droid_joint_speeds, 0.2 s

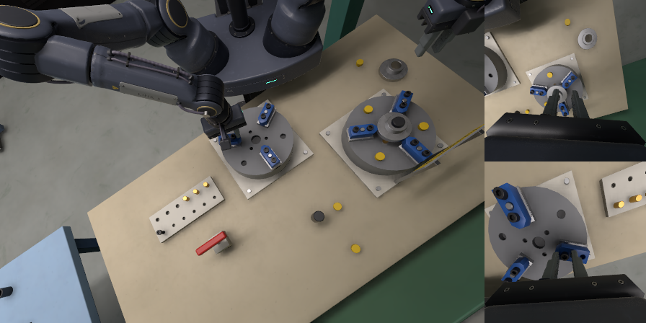R joints 15 46 44 125 -67 54 -110, 337 -90 132, -1 1 -100, 18 -98 -1, 24. L joints 26 -4 -1 113 -20 62 -20, 303 398 292, 0 -1 -100, 0 100 -1, 24. Torso joints 589. Base. Camera 638 22 763, -31 -14 -94, 13 97 -19

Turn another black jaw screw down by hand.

[0.14, 0.10, 0.18, -0.01, -0.07, 0.15, -1.61, 1.00, 0.00, 0.00, 0.00, 0.00, 0.00, 0.00, 0.00, 0.78, 0.000, 0.000, 0.000, 0.00]
